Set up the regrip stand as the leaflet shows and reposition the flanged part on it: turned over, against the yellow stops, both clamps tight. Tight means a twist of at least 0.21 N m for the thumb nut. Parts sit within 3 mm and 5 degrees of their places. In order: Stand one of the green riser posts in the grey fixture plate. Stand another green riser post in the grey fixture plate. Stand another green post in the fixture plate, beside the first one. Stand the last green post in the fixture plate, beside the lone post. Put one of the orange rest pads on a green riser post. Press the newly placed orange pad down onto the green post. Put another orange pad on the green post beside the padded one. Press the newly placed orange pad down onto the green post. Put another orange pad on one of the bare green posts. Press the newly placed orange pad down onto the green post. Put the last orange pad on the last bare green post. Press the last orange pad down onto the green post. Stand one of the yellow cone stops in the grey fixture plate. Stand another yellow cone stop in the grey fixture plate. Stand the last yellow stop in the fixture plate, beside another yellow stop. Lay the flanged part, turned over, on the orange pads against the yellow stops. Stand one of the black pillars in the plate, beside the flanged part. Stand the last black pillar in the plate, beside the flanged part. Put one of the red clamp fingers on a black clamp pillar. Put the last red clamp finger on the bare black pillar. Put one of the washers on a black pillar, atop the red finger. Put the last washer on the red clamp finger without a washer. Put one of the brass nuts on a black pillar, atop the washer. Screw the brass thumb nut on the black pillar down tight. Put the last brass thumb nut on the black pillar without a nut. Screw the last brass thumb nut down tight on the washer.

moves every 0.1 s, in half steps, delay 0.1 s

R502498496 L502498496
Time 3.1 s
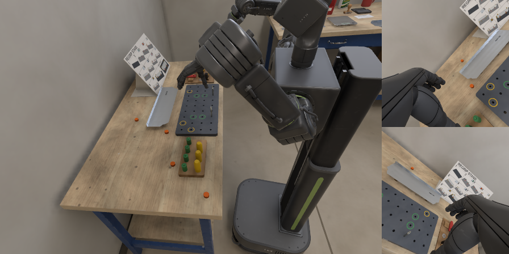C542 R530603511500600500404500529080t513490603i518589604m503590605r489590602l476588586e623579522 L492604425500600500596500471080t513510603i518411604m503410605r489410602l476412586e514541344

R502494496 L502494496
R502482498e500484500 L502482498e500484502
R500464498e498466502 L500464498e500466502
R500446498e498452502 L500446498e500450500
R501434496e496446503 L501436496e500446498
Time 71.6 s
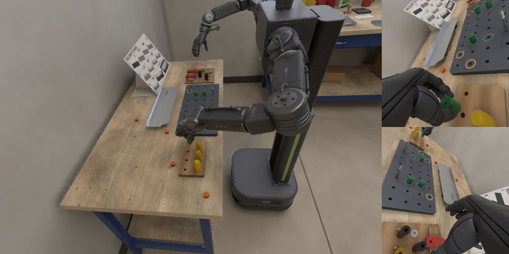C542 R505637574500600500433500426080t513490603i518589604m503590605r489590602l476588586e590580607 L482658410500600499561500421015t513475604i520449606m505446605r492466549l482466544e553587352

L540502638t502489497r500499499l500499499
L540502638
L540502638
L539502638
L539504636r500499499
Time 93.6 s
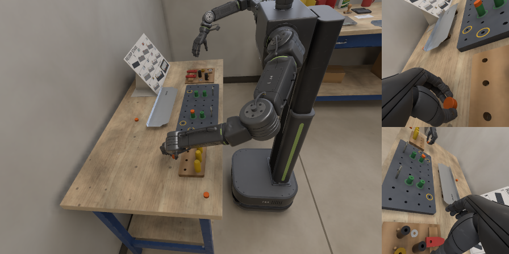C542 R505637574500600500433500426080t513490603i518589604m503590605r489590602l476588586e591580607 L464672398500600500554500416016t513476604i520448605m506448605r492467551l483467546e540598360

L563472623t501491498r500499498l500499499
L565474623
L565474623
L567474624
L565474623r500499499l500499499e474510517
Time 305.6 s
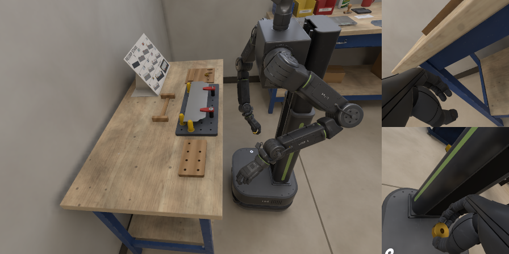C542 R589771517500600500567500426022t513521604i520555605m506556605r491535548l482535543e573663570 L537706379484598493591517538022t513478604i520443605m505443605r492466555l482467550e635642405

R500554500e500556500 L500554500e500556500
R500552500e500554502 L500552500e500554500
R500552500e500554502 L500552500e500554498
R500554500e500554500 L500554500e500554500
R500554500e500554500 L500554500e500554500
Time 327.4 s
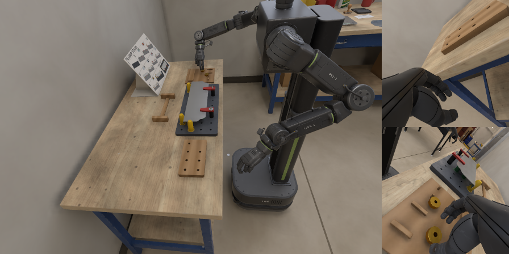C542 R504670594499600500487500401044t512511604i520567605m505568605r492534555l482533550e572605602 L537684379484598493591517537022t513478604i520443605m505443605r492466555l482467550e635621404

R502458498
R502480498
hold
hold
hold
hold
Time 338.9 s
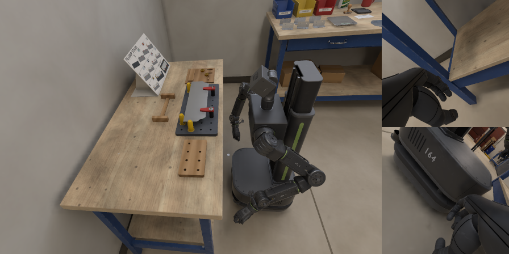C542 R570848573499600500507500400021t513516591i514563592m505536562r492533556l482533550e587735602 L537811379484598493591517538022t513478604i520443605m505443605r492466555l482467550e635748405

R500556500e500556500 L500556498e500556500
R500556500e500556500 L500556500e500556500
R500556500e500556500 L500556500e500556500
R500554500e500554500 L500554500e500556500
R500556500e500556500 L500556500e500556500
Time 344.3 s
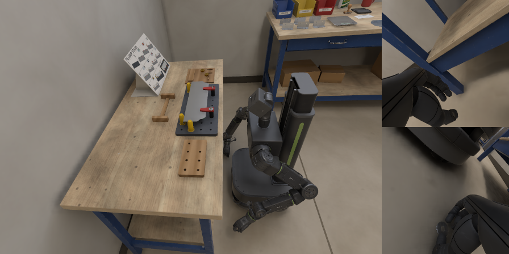C542 R549897569500600500483500401011t514522590i514556591m505536562r492533556l482533550e581787590 L537842379484598493591517538022t513478604i520443605m505443605r492466555l482467550e635779404

Ri500496501
Rt500503500i500496501
Rt500500499i500499500
Rt501502498i501497498m500500498r500501498l500500499
Rt501504498i501495498m500500497r500500497l500500498
Rl501500498
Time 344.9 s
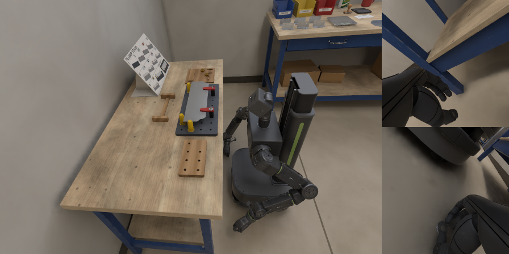C542 R549897569500600500483500401010t514523590i515555591m505537562r492534555l482533550e581787590 L537842379484598493591517538022t513478604i520443605m505443605r492466555l482467550e635779404

R502496500m500500497r500500498l501500498
R502490500r500500498l501500498
R500484500t500505498m500500497r500500498
R500476500t500503499i500496499r500500498l500500498
R500468500t500502499i500497499m500500498
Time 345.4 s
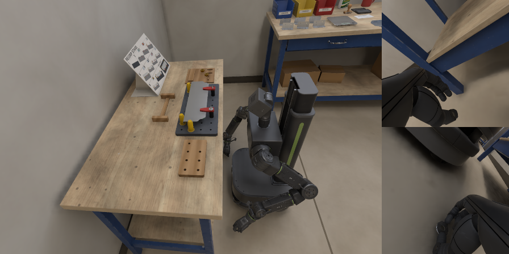C542 R549895569500600500483500401009t514523590i515554591m505537557r492533551l483533546e581786591 L537842379484598493591517537022t513478604i520443605m505443605r492466555l482467550e635779404

R500460500r500501499l500501499
R500450500
R500446500m500500501l500500501
R500460502
R500478500
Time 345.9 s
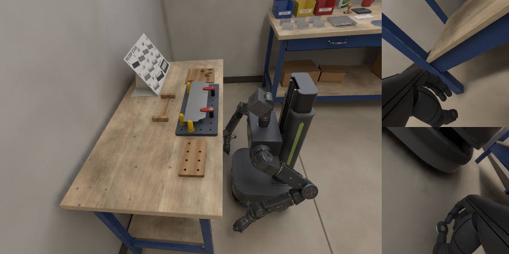C542 R549886569500600501483501401009t514523590i515554592m505537556r492534550l482534545e583778596 L537842379484598493591517537022t513478604i520443605m505443605r492466555l482467550e635779404

R500492500
hold
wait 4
R498500502
hold
hold
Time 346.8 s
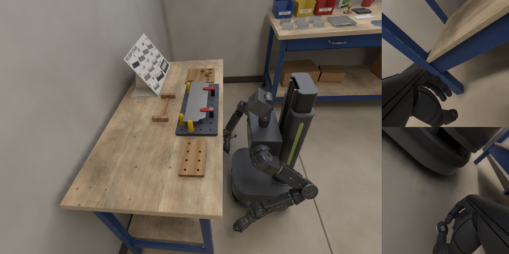C542 R549885569500600500483500401009t514523590i515554592m505537557r492534550l482534546e584776598 L537842379484598493591517537022t513478604i520443605m505443605r492466555l482467550e635779404

hold
R525486507500492500500
R553472515500482500500
R580460520500474500500
R590454524500470500500
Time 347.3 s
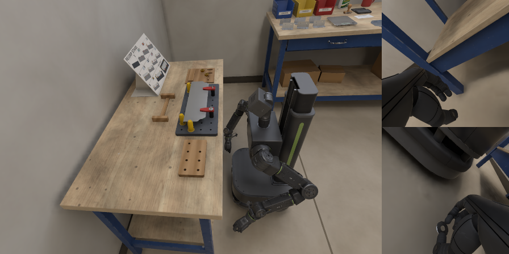C542 R554882570500600500488500401009t514523590i515554592m505537557r492534550l482534546e585774599 L537842379484598493591517537022t513478604i520443605m505443605r492466555l482467550e635779404

R590456524500470500500
R578460522498474500500t500503499i501496498
R555472515498482500500i501495498m500500499r499501499l500501499
Rt500504499m500501498
Rl500501498
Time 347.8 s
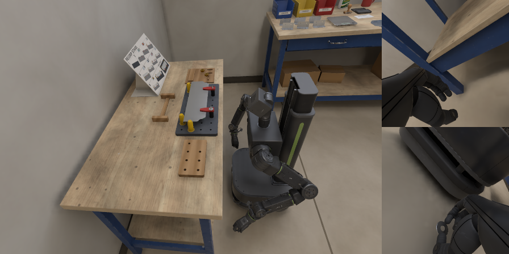C542 R569874574499600500506500400009t514523591i515554592m505537556r492535550l482534545e592763604 L537842379484598493591517538022t513478604i520443605m505443605r492466555l482467550e635779404

Rt500502499i500497499l500500499
Rm500500501l501499500
Rr500500501l501499501
R500498500m500499502 L500498500
R500492500e494492501 L500492500e500492500
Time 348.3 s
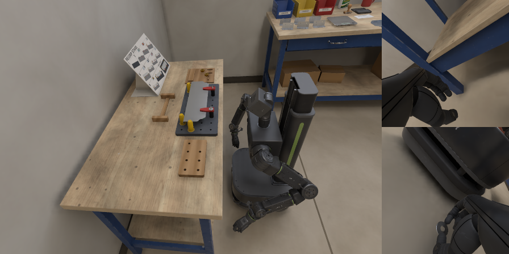C542 R570874575500600500507500400010t514523591i515554592m505537556r491535550l482534545e593763604 L537842379484598493591517537022t513478604i520443605m505443605r492466555l482467550e635779404

R500484500e496482501 L500484500e500484500
R498474500e496472499 L500474500e500474500
R500464500e498464500 L500466500e500464500
R500454500e500454500 L500456498e500454500
R500444500e500446500 L500446498e500446498
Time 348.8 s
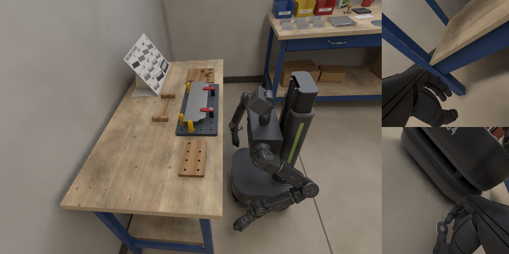C542 R570870575500600500507500400009t514523591i515554592m505537557r491535550l482534545e592759604 L537837379484598493591517538022t513478604i520443605m505443605r492466555l482467550e635776404

R500436500e502438502 L500436498e502440498
R500432500e502436502 L500434500e502440498
R500434500e502436502 L500436500e502442498
R500442500e500444500 L500444500e500446500
R500446500e500448500 L500448500e500446500
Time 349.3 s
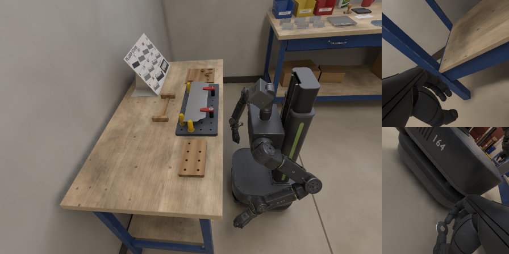C542 R570857575500600500507500400009t514523591i515554592m505537557r491535550l482534545e592746605 L537824379484598493591517538022t513478604i520443605m505443605r492466555l482467550e635764404

R500446500e500448500 L500448500e500446500
R500444500e500446500 L500446500e500446500
R500446500e500446500 L498446500e500446500
R500444500e500446500 L498444500e500446500
R500446500e500446500 L500446500e500446500
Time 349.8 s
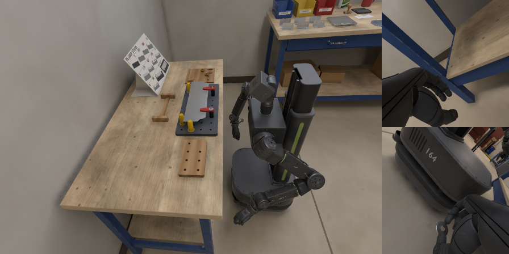C542 R570846575500600500507500400009t514523591i515554592m505537557r491535550l482534545e593735605 L537813379484598493591517538022t513478604i520443605m505443605r492466555l482467550e636753404

R500446500e500448500 L500448500e500446500
R500448500e498448500 L500450500e500446500
R500444500e500446500 L500446500e500446500
R498444500e500446500 L500446498e500446500
R500446500e500446500 L500446498e500446500
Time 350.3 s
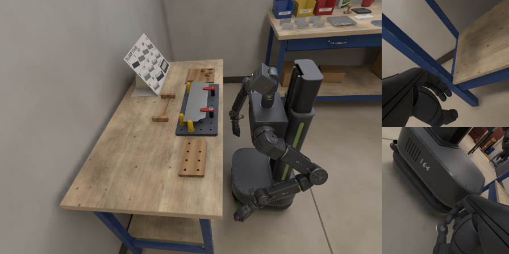C542 R570836575500600500507500400009t514523591i515554592m505537557r491535550l482534545e592724605 L537803379484598493591517538022t513478604i520443605m505443605r492466555l482467550e635742404

R500444498e500446500 L500446498e500446500
R500446498e500446500 L500446500e500446500
R500446500e500448500 L500448500e500448500
R500450500e500450500 L500450500e500450500
R500450500e500452500 L500452500e500452500
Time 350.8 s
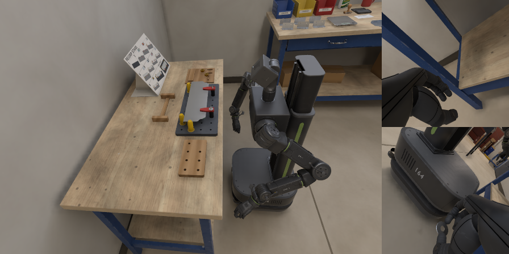C542 R570824575500600500507500400009t514523591i515554592m505537557r491535550l482534545e592713605 L537791379484598493591517537022t513478604i520443605m505443605r492466555l482467550e636731404

R500452500e500452500 L500454500e500452500
R500450500e500452500 L500452500e500450500
R500448500e500450500 L498450500e500450500
R500448498e500450500 L498448498e500448500
R500448498e500448500 L498448498e500448500
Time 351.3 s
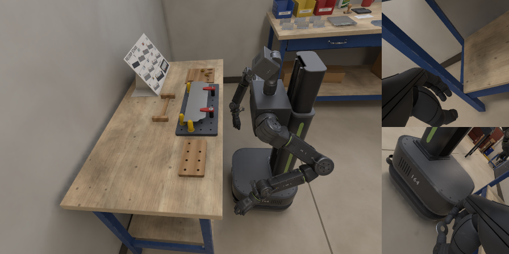C542 R570813575500600500507500400009t514523591i515554592m505537557r491535550l482534545e593703605 L537781379484598493591517538022t513478604i520443605m505443605r492466555l482467550e636721404

R498448500e498448500 L500448498e500448500
R498448500e498450500 L500450500e500448502
R500446500e500448500 L500448500e500446502
R500446500e500448498 L500448500e500446502
R500450500e498450498 L500452500e498446502
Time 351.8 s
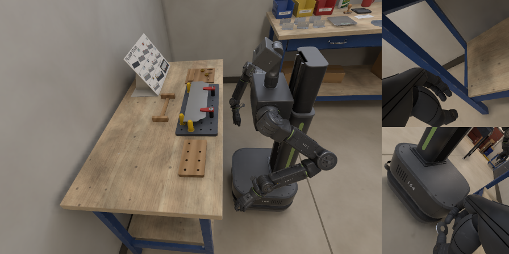C542 R570804575500600500507500400009t514523591i515554592m505537557r491535550l482534545e592692605 L537771379484598493591517537022t513478604i520443605m505443605r492466555l482467550e635710404

R500458500e497458496 L500460498e498452502
R500468500e498468498 L500470498e498462502
R500478498 L500480498e500476500
L500488500
hold
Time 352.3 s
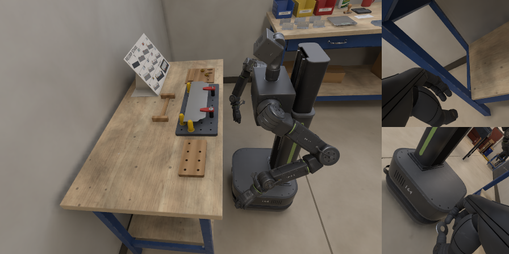C542 R570796575500600500507500400009t514523591i515554592m505537557r491535550l482534545e592684604 L537763379484598493591517537022t513478604i520443605m505443605r492466555l482467550e635701404

hold
R500498500
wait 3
R500494500e500494500 L500494500e500494500
R500486500e498486500 L500486500e500486500
R500476500e498476500 L500476498e500476500
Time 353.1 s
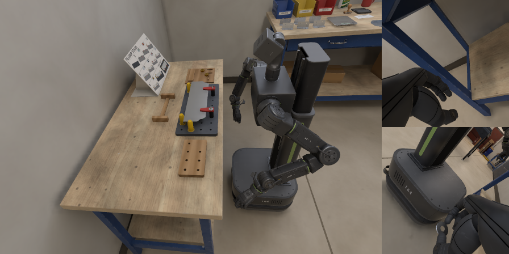C542 R570795575500600500507500400009t514523591i515554592m505537557r491535550l482534545e592683604 L537763379484598493591517538022t513478604i520443605m505443605r492466555l482467550e635700404

R500466498e500466500 L500468498e500466500
R500456498e500456500 L500458498e500456500
R500446498e500448500 L500448500e500448500
R498438500e502440502 L500440500e500442498
R498432500e504434502 L500434500e502440498
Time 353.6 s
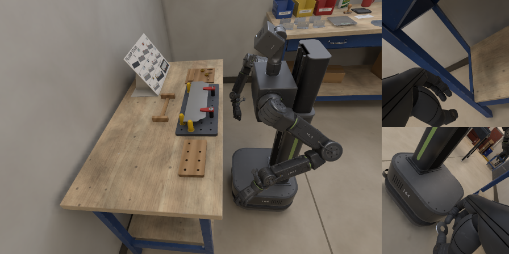C542 R570787575500600500507500400009t514523591i515554592m505537557r491535550l482534545e592676604 L537754379484598493591517537022t513478604i520443605m505443605r492466555l482467550e635693404

R500434500e502436502 L500434498e502440498
R500438500e502440502 L498440498e500442500
R500440500e500440500 L498442498e500442500
R500440500e500442500 L498442500e500442500
R500440500e500442500 L500442500e500442500
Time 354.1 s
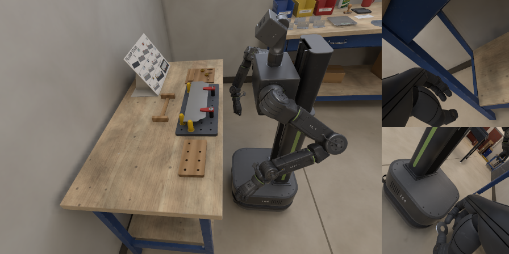C542 R570774575500600500507500400009t514523591i515554592m505537557r491535550l482534545e592663605 L537741379484598493591517537022t513478604i520443605m505443605r492466555l482467550e635681404

R500440500e500442500 L500442500e500442500
R500440498e500442500 L500442500e500442500
R500444498e500444500 L500444498e500442500
R500442498e500444500 L500444498e500442500
R500440500e500442500 L500442498e500442500
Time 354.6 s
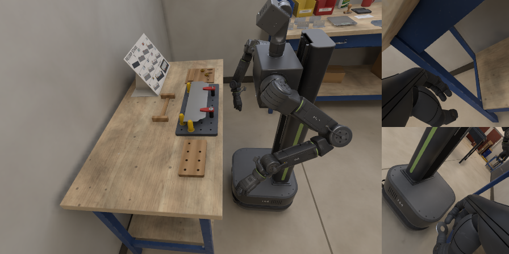C542 R570763575500600500507500400009t514523591i515554592m505537557r491535550l482534545e593651605 L537730379484598493591517538022t513478604i520443605m505443605r492466555l482467550e635669404

R500442500e500442500 L500442500e500442500
R500442500e500442500 L500442500e500442500
R500444498e498446500 L500446500e500444500
R498442500e500444500 L500444498e500444500
R498444500e500446500 L498446498e500446500
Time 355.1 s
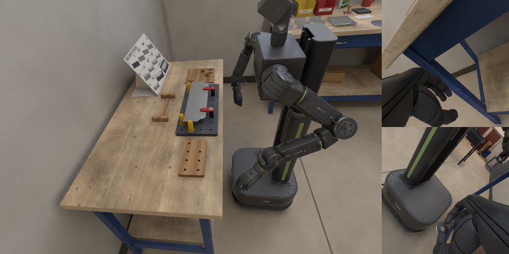C542 R570750575500600500507500400009t514523591i515554592m505537557r491535550l482534545e592640605 L537717379484598493591517538022t513478604i520443605m505443605r492466555l482467550e635657404

R500444500e500444500 L498444498e500446500
R500444498e500444500 L500444500e500446500
R500446498e500446500 L500448500e500446500
R500446498e500448500 L500448500e500446500
R500448500e500448500 L500448498e500448500
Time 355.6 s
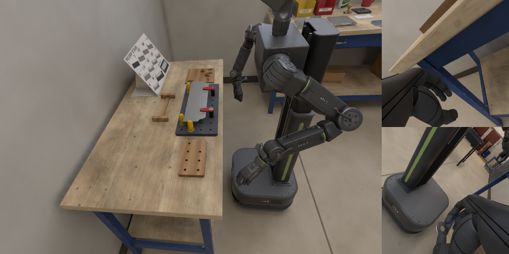C542 R570739575500600500507500400009t514523591i515554592m505537557r491535550l482534545e592628605 L537706379484598493591517538022t513478604i520443605m505443605r492466555l482467550e635646404

R500448500e500450500 L500448498e500448500
R500448500e500448500 L500448498e500448500
R500446498e500448500 L500448500e500448500
R498448498e498450500 L498450500e500450500
R498448498e500450500 L498450500e500450500
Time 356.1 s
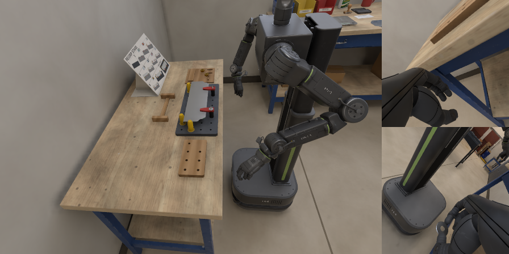C542 R570728575500600500507500400009t514523591i515554592m505537557r491535550l482534545e593618605 L537695379484598493591517538022t513478604i520443605m505443605r492466555l482467550e635635404

R498450500e500450500 L498452498e500450500
R500452500e500452498 L500454498e500450502
R500458500e497458496 L500460498e498452504
R500466498e497466496 L500468500e498460504
R500476498 L500476500e498472502
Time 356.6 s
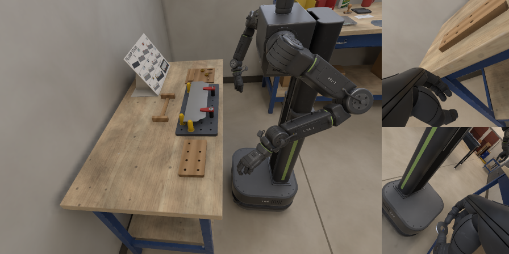C542 R570719575500600500507500400009t514523591i515554592m505537557r491535550l482534545e592608604 L537686379484598493591517537022t513478604i520443605m505443605r492466555l482467550e635625404

hold
L500494498
R500496500
hold
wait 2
R505466511
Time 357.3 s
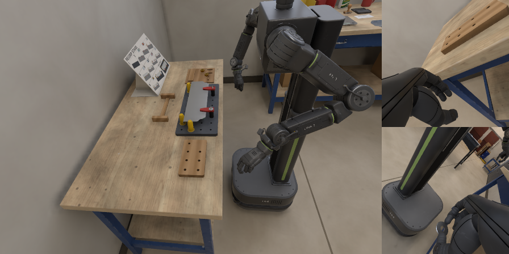C542 R570717575500600500507500400009t514523591i515554592m505537557r491535550l482534545e592605604 L537684379484598493591517538022t513478604i520443605m505443605r492466555l482467550e635622404

R511432526
R517398541
R520380547
R522370549500500498500t501503499i501496498
R520366551m500500499
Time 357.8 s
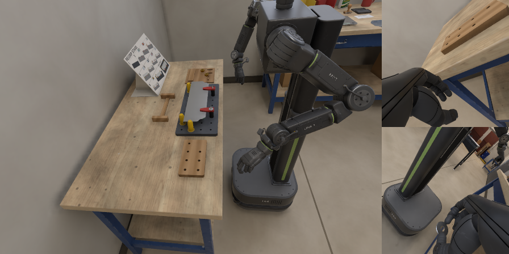C542 R572703580499600500507500400009t514523591i515554592m505537557r491535550l482534545e596591607 L537684379484598493591517537022t513478604i520443605m505443605r492466555l482467550e635622404

R510362544t500504499r500500499
R499360536t500506498i500495498m500501498l500501499
R478362517498502500500t500504498i500497499r500501498
R454368498498506500500t500499501i500500502m500500507r500499506l500499505
R430384477498508500500t500501501i500498502
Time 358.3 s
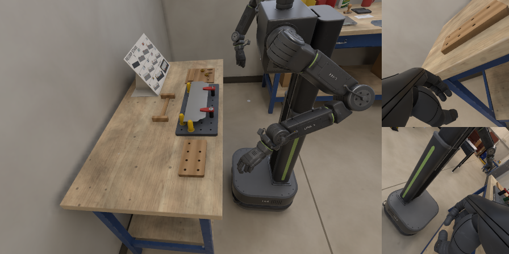C542 R574678589500600501507501400003t515527590i515550590m505537555r491535549l482534545e601566606 L537684379484598493591517538022t513478604i520443605m505443605r492466555l482467550e635622404

R411400458500510500500t500502502i500497502
R401420441498510500500t500504500i500496500
R422446449t500505500i501495500
R454472468498506500500t500504500i501496500
Rt500504500
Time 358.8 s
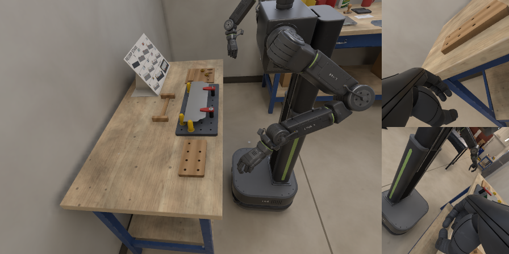C542 R557656581500600501501501400000t515531590i516545592m506537562r491534555l482533550e603557604 L537684379484598493591517538022t513478604i520443605m505443605r492466555l482467550e635622404

R495496495t500504500
R498498498500500500500t500500499i500498499
Rt500502498i500496497m500500498r500500499l500500499
Rm500500497r500500497l500500498
Ri501497498
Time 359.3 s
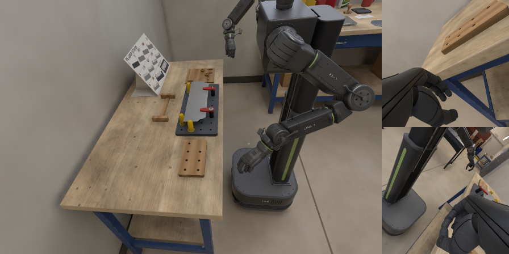C542 R555654580500600500500500400000t514533590i516543592m506537562r491534555l482533550e602558604 L537684379484598493591517537022t513478604i520443605m505443605r492466555l482467550e635622404

Rm500500497r500500498l501500498
Rr500501498l501501498 B499500500
Ri500497499 B493498500
Rm500500499 B481494500
B467490500
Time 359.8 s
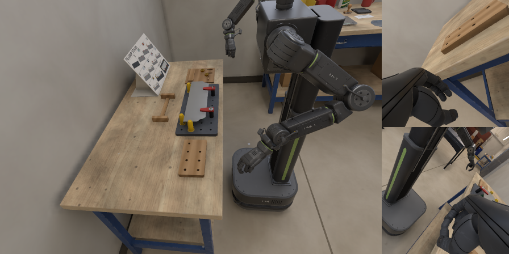C542 R555655580501600500500500400000t514534590i517542591m506537558r492535552l482534547e603558604 L537684379484599493591517537022t513478604i520443605m505443605r492466555l482467550e636622404

B456487500
Ri501498498 B448484500
B444483501
B445483501
Rt501502499i500498499 B449485500
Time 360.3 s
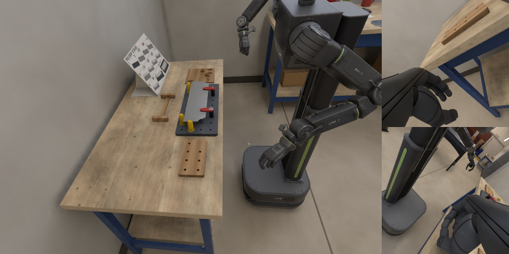C542 R578654583500600500500500400000t514533590i516542591m506537557r492535551l482534546e628558608 L560684382484598493591517538022t513478604i520443605m505443605r492466555l482467550e661621408

B457487500
B468490500
B481494500
hold
hold
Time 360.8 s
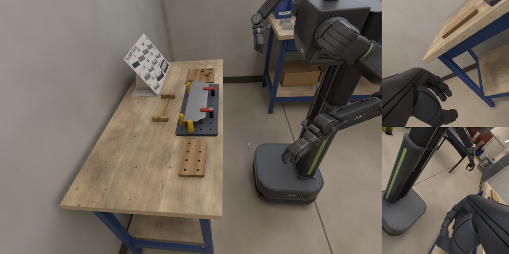C542 R602654587500600500500500400000t515533590i516543591m506537557r492535551l482534546e649558612 L585683386484598493591518538022t513478604i520443605m505443605r492466555l482467550e682622412

hold
hold
hold
Rt500501499
hold
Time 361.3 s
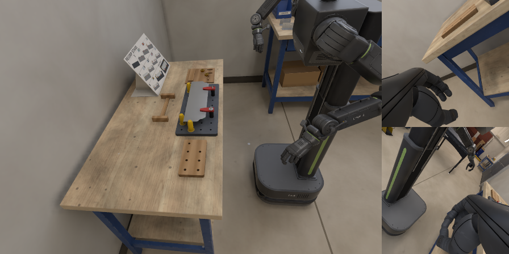C542 R601655587500600500500500400000t515533590i516543591m506537557r492535551l482534546e649558612 L584684386484598493591517538022t513478604i520443605m505443605r492466555l482467550e682622412

hold
R499530504
R503562510t500498500i500503500m500500501
R506594517t499491501i498512501m500500502r500500502l500500501
R507612521t499486500i497519501m500500505
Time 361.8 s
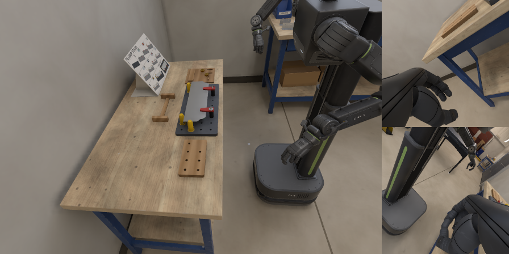C542 R602658588500600500500500400000t514532590i516543591m506537558r492535551l482534546e648561613 L584684386484598493591517538022t513478604i520443605m505443605r492466555l482467550e682622412

R505622523t499487500i497517500l500500501
R507626523t500490500i499510499r500500502l500500501
R507626523502502500500t500495500l500500501
R507626523l500500501
R507626523r500499501l500500501
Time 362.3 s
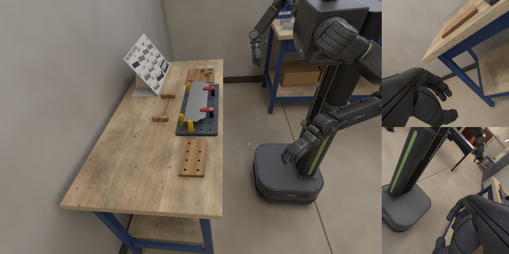C542 R603683593501600499500499400021t514516590i514563591m506537562r492535554l482534548e643580616 L584684386484598493591517538022t513478604i520443605m505443605r492466555l482467550e682622412

R507624521
R508612519
R506594517l500499501
R505562511
hold
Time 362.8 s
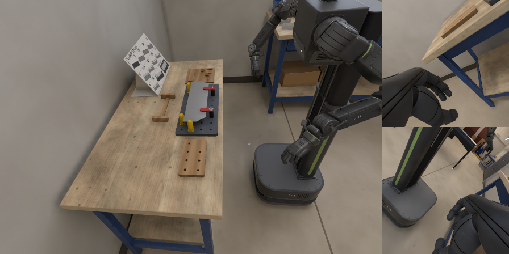C542 R604707598501600499499499400021t514516590i514563591m506537562r492534555l482534549e639602613 L584684386484598493591517538022t513478604i520443605m505443605r492466555l482467550e682622412

hold
hold
hold
hold
R498502500 L500504498
R498508500e500510500 L500510498e500510500
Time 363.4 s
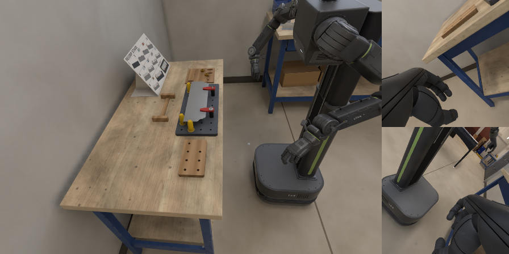C542 R604711598500600500499500400021t514516590i514563591m506537562r492534555l482533550e638605612 L584684386484598493591517538022t513478604i520443605m505443605r492466555l482467550e682622412

R500518498e500518500 L500518498e500518500
R500526498e500526500 L500528500e500528500
R500534498e500534500 L500536500e500536500
R500542500e500544500 L500544500e500544500
R500550500e500552500 L500552498e500552500
